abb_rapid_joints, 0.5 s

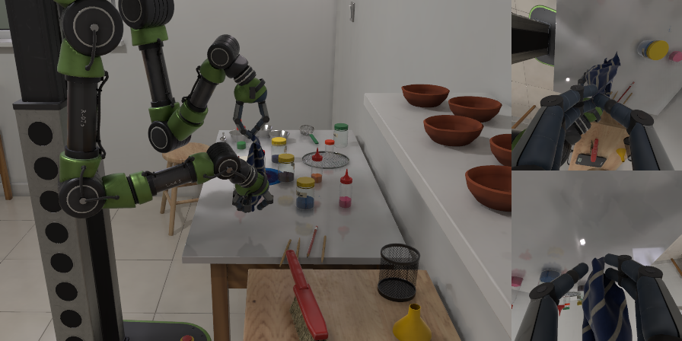R joints -25 -16 117 11 -52 -146, 394 24 71, -4 58 -82, -100 -2 4, 23, tips 0 -21 146, 12 19 147, -12 19 147. L joints -30 3 144 -24 -112 -151, 388 77 270, 1 -10 -100, 98 22 -1, 0, tips 0 4 141, 12 -7 145, -12 -6 145. Torso joints 618. Base. Camera 507 -1347 728, -7 93 -37, 100 7 -1
T_ROB_R: MoveAbsJ [-24.6,-16.0,116.8,11.4,-52.4,-145.7], vmax, fine, tool0;
T_ROB_R: g_MoveTo 22.8;
T_ROB_R: Set_thumb [0.0,-20.7,145.7];
T_ROB_R: Set_index [11.5,19.2,146.7];
T_ROB_R: Set_middle [-11.5,19.1,146.5];
T_ROB_L: MoveAbsJ [-30.2,2.7,144.5,-23.8,-111.6,-151.1], vmax, fine, tool0;
T_ROB_L: g_MoveTo 0.0;
T_ROB_L: Set_thumb [0.0,4.0,141.2];
T_ROB_L: Set_index [11.5,-7.3,144.7];
T_ROB_L: Set_middle [-11.5,-6.4,144.6];
Set_torso [617.8];
Set_base [0.0,0.0,0.0];

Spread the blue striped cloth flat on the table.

T_ROB_R: MoveAbsJ [-24.1,-16.1,117.2,11.8,-52.8,-146.2], vmax, fine, tool0;
T_ROB_R: g_MoveTo 30.2;
T_ROB_R: Set_thumb [0.0,-24.4,145.6];
T_ROB_R: Set_index [11.5,23.0,146.7];
T_ROB_R: Set_middle [-11.5,23.4,146.5];
T_ROB_L: Set_thumb [0.0,-8.7,134.8];
T_ROB_L: Set_index [11.5,5.6,138.7];
T_ROB_L: Set_middle [-11.5,6.4,138.3];
Set_base [0.0,-0.1,0.0];
